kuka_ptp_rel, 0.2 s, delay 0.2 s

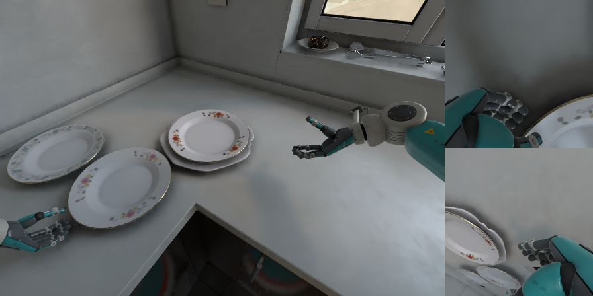R joints 47 72 -41 76 -47 69 -62, 394 -260 123, 58 81 6, -16 19 -97, 63, tips 10 -8 81, 14 69 82, 3 70 83, -8 70 80, -19 69 68. L joints 32 82 -42 105 -92 51 -30, 354 266 34, 65 -62 -45, 27 -36 89, 20, tips 10 -16 82, 14 -46 83, 2 -46 83, -8 -46 81, -18 -48 72. Torso joints 303. Head -12 45. Camera 127 -17 395, 69 -15 -71, -21 -98 0

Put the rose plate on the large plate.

L: PTP_REL {A1 0.26, A2 -1.42, A3 -0.13, A4 -0.36, A5 -1.46, A6 -0.01, A7 0.71}
L: GRIP(20.6)
